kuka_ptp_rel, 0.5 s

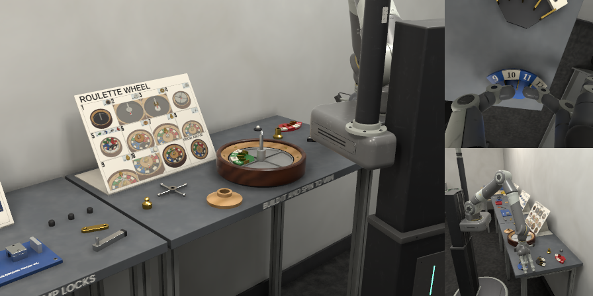R joints 17 45 -17 112 20 28 4, 486 -264 29, 2 -4 -100, 42 -90 4, 13, tips 0 -19 158, 30 125 157, 0 17 160, -30 125 157. Torso joints 872. Base. Camera -1041 952 701, 85 -39 -35, -41 -91 0

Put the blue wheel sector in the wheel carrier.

PTP_REL {A1 0.57, A2 1.31, A3 0.76, A4 -0.39, A5 0.78, A6 -1.18, A7 -0.07}
GRIP(13.2)
